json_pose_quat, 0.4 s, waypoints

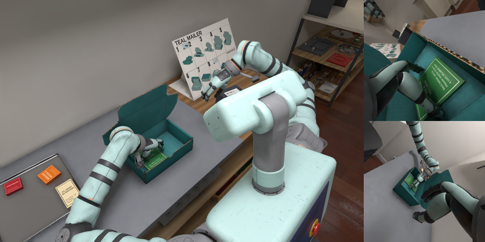R 444 -236 1043, 28 9 -96, 17 98 14, 36, tips 12 15 104, 17 64 105, 4 64 105. L 505 25 865, 14 -1 -99, 0 100 -1, 81, tips 13 17 100, 18 -92 103, 3 -96 102. Base. Camera 23 332 1575, 52 -51 -68, -70 -71 0
{"right": {"position": [0.444, -0.236, 1.043], "rotation": [0.137, 0.093, 0.985, 0.057], "gripper": 0.036, "thumb": [0.012, 0.015, 0.104], "index": [0.017, 0.064, 0.105], "middle": [0.004, 0.064, 0.105]}, "left": {"position": [0.505, 0.025, 0.865], "rotation": [0.069, -0.003, 0.998, -0.006], "gripper": 0.081, "thumb": [0.013, 0.017, 0.100], "index": [0.018, -0.092, 0.103], "middle": [0.003, -0.096, 0.102]}, "base": [0.000, 0.000, 0.000]}

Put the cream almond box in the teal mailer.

{"right": {"gripper": 0.035, "middle": [0.003, 0.063, 0.105]}, "left": {"position": [0.504, 0.025, 0.881], "rotation": [0.072, -0.003, 0.997, -0.010], "thumb": [0.013, 0.018, 0.099], "index": [0.018, -0.096, 0.101], "middle": [0.003, -0.097, 0.101]}, "base": [0.001, 0.000, 0.000]}
